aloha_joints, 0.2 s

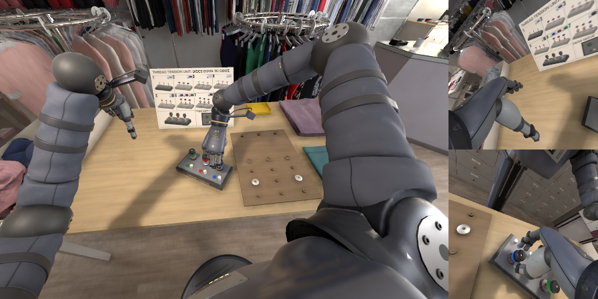R joints -61 145 36 95 -24 65 64, 445 -189 89, 0 0 -100, -71 71 0, 34, tips 15 22 124, 24 71 125, 6 71 125, -10 40 65, -21 39 59. L joints 67 6 -38 92 24 -111 41, 609 47 237, 0 0 -100, -100 0 0, 96, tips 15 12 123, 21 -106 124, 4 -106 125, -13 -107 122, -28 -104 102. Torso joints 656. Base. Camera 120 -37 546, 59 -32 -74, -47 -88 0
[1.161, 0.111, -0.657, 1.604, 0.416, -1.939, 0.713, 1.00, 0.015, 0.012, 0.123, 0.021, -0.106, 0.124, 0.004, -0.106, 0.125, -0.013, -0.107, 0.122, -0.028, -0.104, 0.102, -1.069, 2.527, 0.632, 1.652, -0.412, 1.142, 1.117, 0.35, 0.015, 0.022, 0.124, 0.024, 0.071, 0.125, 0.006, 0.071, 0.125, -0.010, 0.040, 0.065, -0.021, 0.039, 0.059, 0.656, 0.000, 0.000, 0.000]

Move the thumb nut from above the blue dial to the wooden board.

[1.161, 0.110, -0.657, 1.605, 0.416, -1.941, 0.714, 1.00, 0.015, 0.012, 0.123, 0.021, -0.106, 0.124, 0.004, -0.106, 0.125, -0.013, -0.107, 0.122, -0.028, -0.104, 0.102, -1.017, 2.469, 0.578, 1.725, -0.366, 0.993, 1.263, 0.35, 0.015, 0.022, 0.125, 0.024, 0.071, 0.125, 0.006, 0.071, 0.126, -0.010, 0.040, 0.066, -0.021, 0.040, 0.059, 0.656, 0.000, 0.000, 0.000]
